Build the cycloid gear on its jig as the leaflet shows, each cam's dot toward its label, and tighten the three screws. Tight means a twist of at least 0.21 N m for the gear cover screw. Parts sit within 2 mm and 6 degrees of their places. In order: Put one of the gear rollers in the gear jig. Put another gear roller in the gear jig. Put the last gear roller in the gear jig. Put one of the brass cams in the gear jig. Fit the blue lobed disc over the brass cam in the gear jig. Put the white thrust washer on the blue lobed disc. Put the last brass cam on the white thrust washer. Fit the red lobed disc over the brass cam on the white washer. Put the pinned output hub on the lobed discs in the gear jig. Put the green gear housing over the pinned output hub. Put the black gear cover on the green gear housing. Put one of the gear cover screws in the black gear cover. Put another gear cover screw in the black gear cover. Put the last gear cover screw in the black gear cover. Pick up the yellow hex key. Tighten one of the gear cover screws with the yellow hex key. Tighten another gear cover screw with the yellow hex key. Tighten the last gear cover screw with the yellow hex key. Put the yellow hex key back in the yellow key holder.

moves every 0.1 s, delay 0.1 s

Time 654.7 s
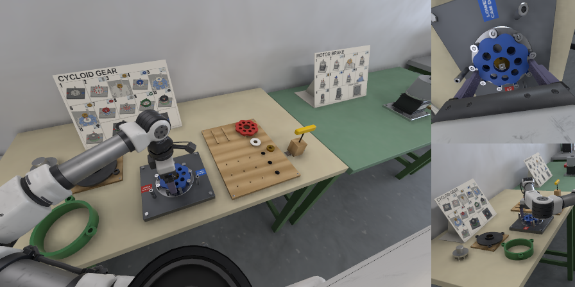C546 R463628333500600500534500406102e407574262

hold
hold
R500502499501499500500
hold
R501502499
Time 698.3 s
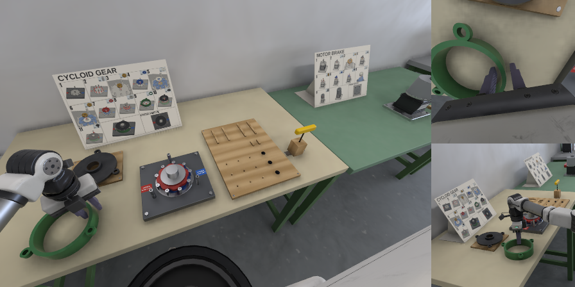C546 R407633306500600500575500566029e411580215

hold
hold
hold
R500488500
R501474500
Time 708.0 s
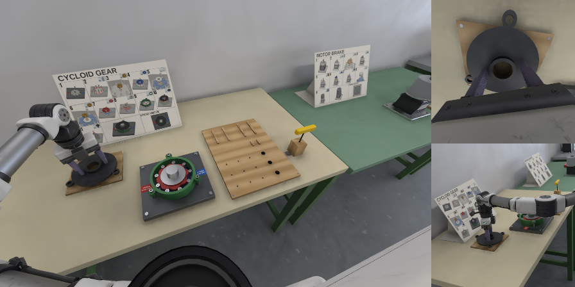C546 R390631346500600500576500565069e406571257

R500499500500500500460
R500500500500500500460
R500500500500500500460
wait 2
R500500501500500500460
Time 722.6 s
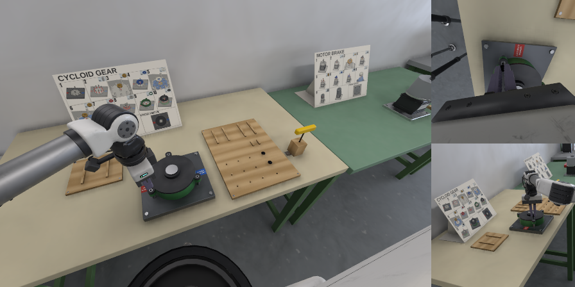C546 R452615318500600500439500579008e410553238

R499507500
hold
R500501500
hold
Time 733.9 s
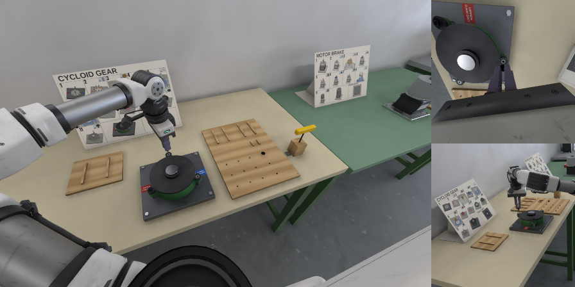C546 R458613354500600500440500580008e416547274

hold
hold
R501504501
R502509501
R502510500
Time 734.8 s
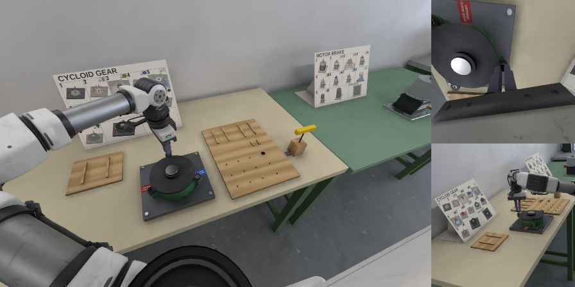C546 R459618354500600500440500580008e416549275

R500502500
R500505500
R500506500
R500505500500503500500
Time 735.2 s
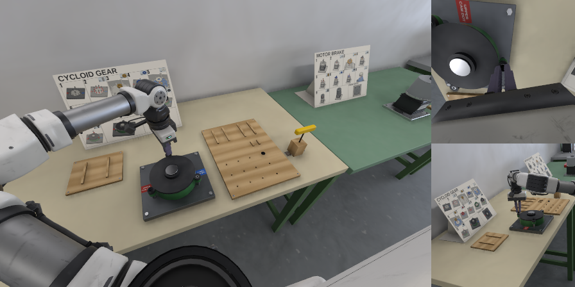C546 R459619354500600500440500580008e416549275

R500503501500522499500
R500503501500543499500
R500503501500554500500
R500503501500556500500
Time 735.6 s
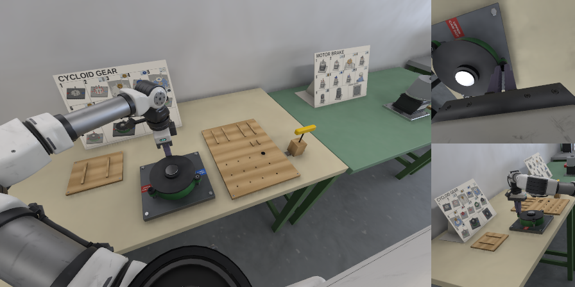C546 R459619354500600500477500597008e415552276

R500503501500556500500e495519501
R500503501500556499500
R500503501500556499500
R500503501501556499500
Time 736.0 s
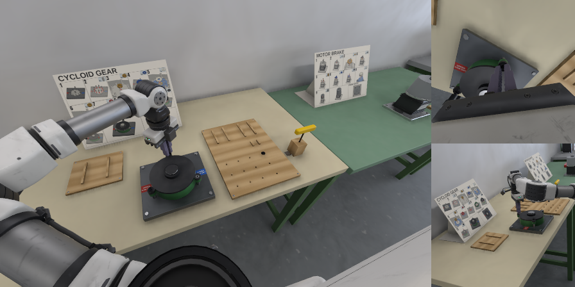C546 R459619354500600499555501583008e413558276

R500503501501556499500
R500503501500556500500
R501503502500556500500
R501503502500556499500
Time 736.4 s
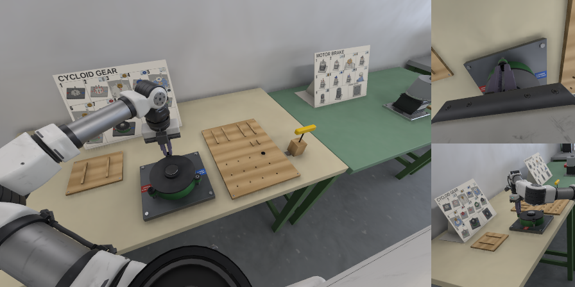C546 R459619354499600500599501517008e412562277

R501503502500556499500
R501503502501556499500
R501503501501556499500
R501503501500556499500
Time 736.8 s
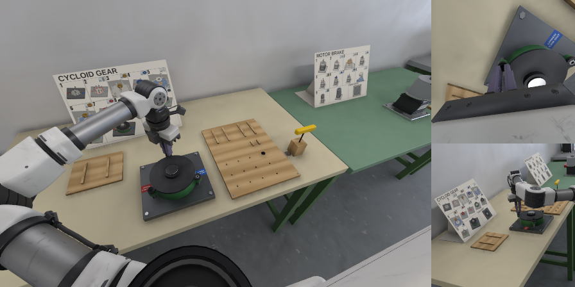C546 R458619354500600500580500440008e412566277

R501503501500556499500
R501503501500556499500
R501503501500556499500
R501503501500556499500
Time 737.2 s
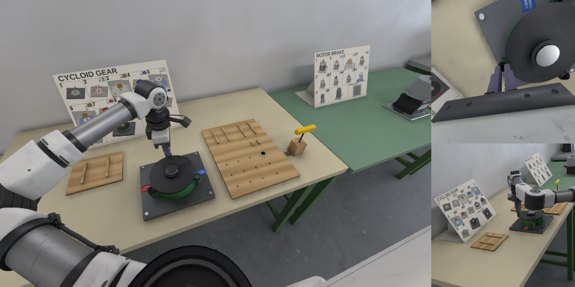C546 R458619354500600500512500401008e412569277

R501503501500557499500e500511502
R501503501500557500500
R501503501500556500500
R501503501500556499500
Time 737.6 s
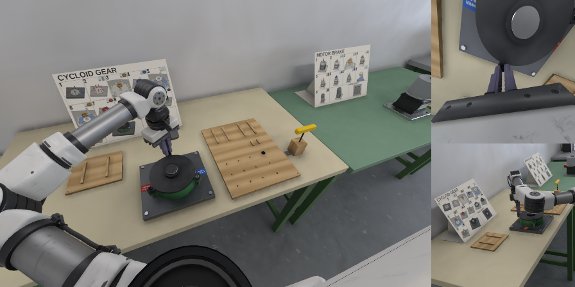C546 R458619354500600500435500424008e412571278

R501503501500556499500
R501503501500556500500
R501503501500556500500
R501503501500552500514
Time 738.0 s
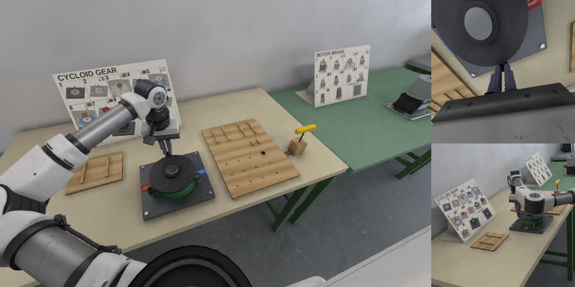C546 R458619354500600500401500485008e411573278

R501503501500534500500
hold
hold
hold
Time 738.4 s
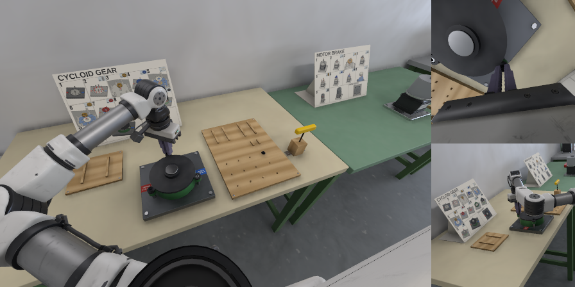C546 R459619355500600500406500534012e412574278

R500501500
hold
hold
hold
R502491500500499500500
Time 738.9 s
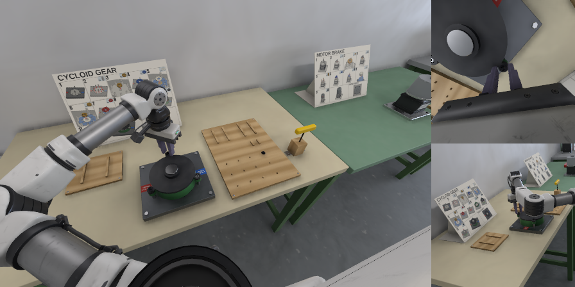C546 R459619354500600500406500534022e412575278

R506482501500495500500
R521483503500480500500
R537490505500465500500e511475520
R547496506500457500500e515472525
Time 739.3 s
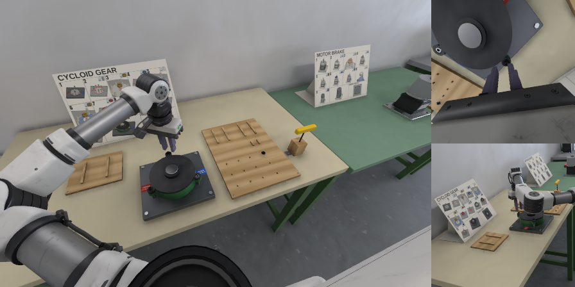C546 R461615355500600500404500528022e413571281

R550499506500453500504e518477528
R551500507500452500500e521484531
R550500507500452500500
R550500507500452500500
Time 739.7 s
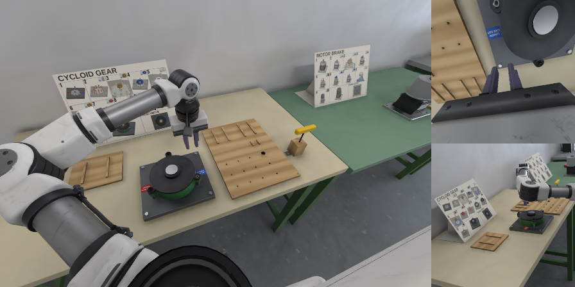C546 R483614358499600500410499457024e421561293

R551500507500452499500
R551500507501452499500
R550500507501452500500
R550500506500452500500
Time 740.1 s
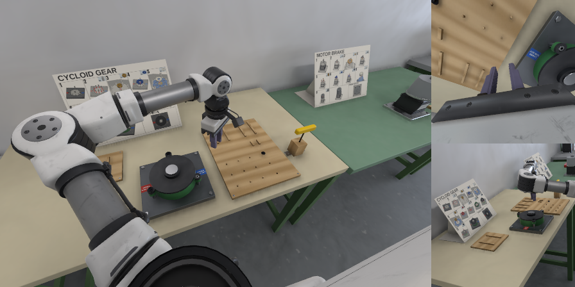C546 R505613361500600500459500409026e433555306

R551500506500452500503
R551500507500452500500
R550500507501452500500
R550502507501452500500e539503523
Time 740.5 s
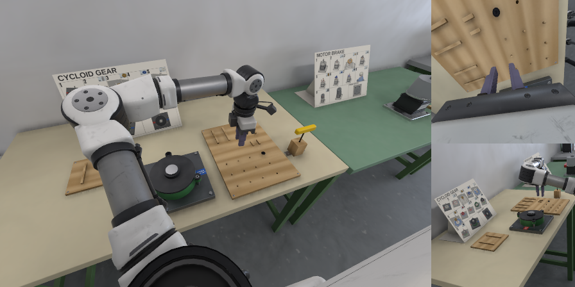C546 R527614363500600499528499404026e449549318

R548508506501455500495e537512523
R538521505500464500500
R527531504500474500500
R514531502501486499505
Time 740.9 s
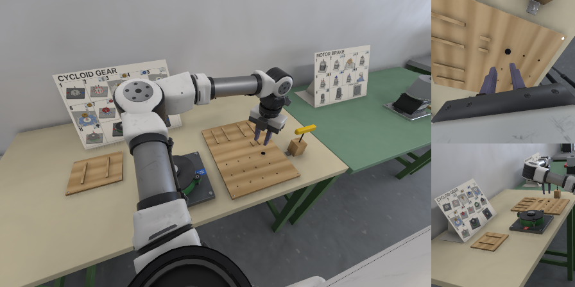C546 R546618366499600499580500439029e465552327

R505524501501495499500
R500513500
hold
hold
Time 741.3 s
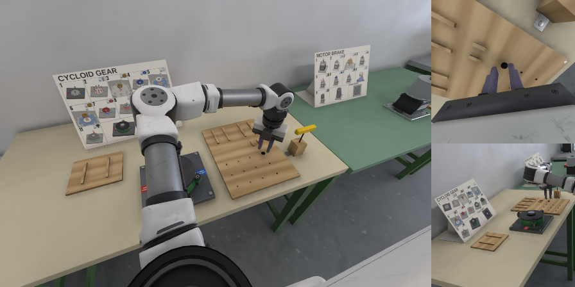C546 R550628367500600500587500450024e468556329

R500500500
R500501500
R500504498
R501507497
R501508498
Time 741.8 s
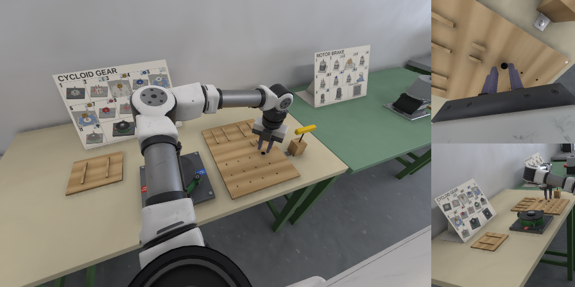C546 R550629366500600500587500450024e468557329

R501508499
R500505499
hold
hold
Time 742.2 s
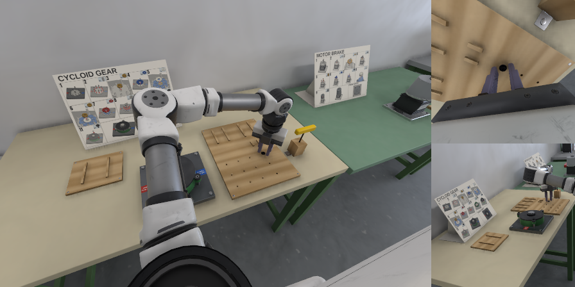C546 R550632366500600500587500450024e468558330

R500500500500500500476
hold
hold
hold
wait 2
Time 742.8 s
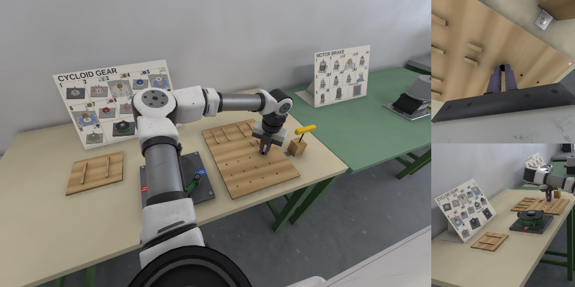C546 R550632366500600500587500450008e468558330

hold
hold
R500489500
R499476500500499500500
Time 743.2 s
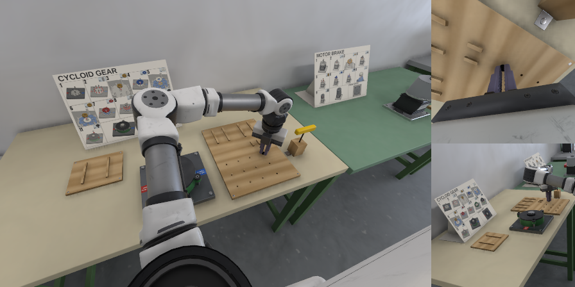C546 R550632366500600500587500450008e468558330

R493463497500493500500
R486458493500485500500
R475466486500474500500e474487485
R467478481500465501500e466494482
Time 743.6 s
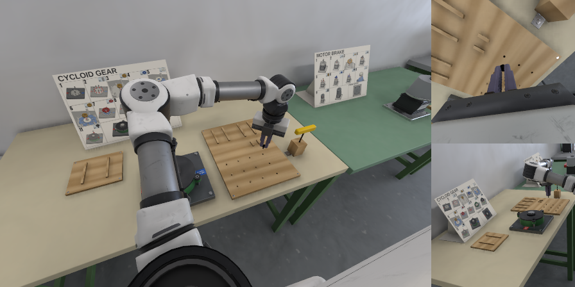C546 R547618364501600500592500460008e465550326

R462490479499461500500e462504482
R461497479499460500500e462504480
R461501479499459500500e464498476
R462501478499459501500e466500475
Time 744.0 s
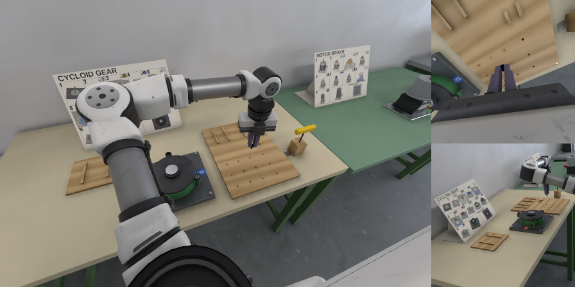C546 R532612356501600500599499513008e449550318

R462500478500460501500e466505474
R462500479500460500500e468501470
R462501479499460500500e470493465
R462500479499460500500e471499465
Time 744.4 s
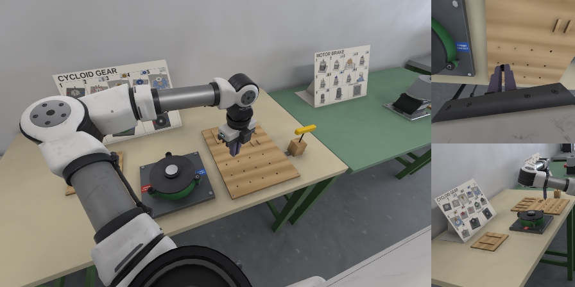C546 R516612347500600501575499567008e435550306

R462500479500460501500e470507465
R462500479500460501500e473503462
R463500479499461500500
R465500480499463500500
